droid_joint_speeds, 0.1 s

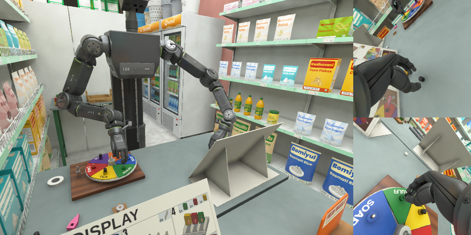R joints -11 28 -29 114 -6 -60 42, 383 -169 93, 0 0 -100, 100 -1 0, 6, tips 13 29 105, 20 49 106, 5 47 105, -9 35 48, -18 35 44. L joints 38 53 -77 62 125 -48 -104, 431 332 49, 0 0 -100, -17 98 0, 31, tips 12 -18 105, 20 -61 105, 5 -61 105, -8 -33 55, -18 -33 50. Torso joints 936. Base. Camera 1103 -332 540, -81 49 -32, 51 86 3

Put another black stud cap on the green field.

[0.00, -0.02, 0.00, -0.13, -0.02, 0.12, 0.01, 1.00, 0.000, 0.000, 0.000, 0.000, 0.000, 0.000, 0.000, 0.000, 0.000, 0.000, 0.000, 0.000, 0.000, 0.000, 0.000, 0.00, 0.00, 0.00, 0.00, 0.00, 0.00, 0.00, 0.61, 0.000, 0.000, 0.000, 0.000, 0.000, 0.000, 0.000, 0.000, 0.000, 0.000, 0.000, 0.000, 0.000, 0.000, 0.000, 0.000, 0.000, 0.000, 0.00]
